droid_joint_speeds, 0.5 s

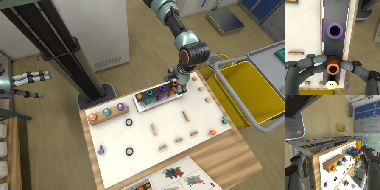R joints -42 8 136 55 -90 -83, 188 -76 196, -3 76 -65, 1 65 76, 126, tips 0 -75 146, 12 74 147, -12 74 147. L joints -6 46 97 46 -91 2, 387 463 128, -3 0 -100, -100 6 3, 29, tips 0 25 129, 12 -20 131, -12 -23 131. Torso joints 945. Base. Camera 568 173 692, -32 21 -92, 43 90 5

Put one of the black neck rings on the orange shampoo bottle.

[0.00, 0.00, 0.00, 0.00, 0.00, 0.00, 0.00, 0.000, 0.000, 0.000, 0.000, 0.000, 0.000, 0.000, 0.000, 0.000, 0.00, 0.00, 0.00, 0.00, 0.00, 0.00, 0.62, 0.000, 0.021, 0.002, 0.000, -0.027, 0.001, 0.000, -0.022, 0.001, 0.000, 0.000, 0.000, 0.000]
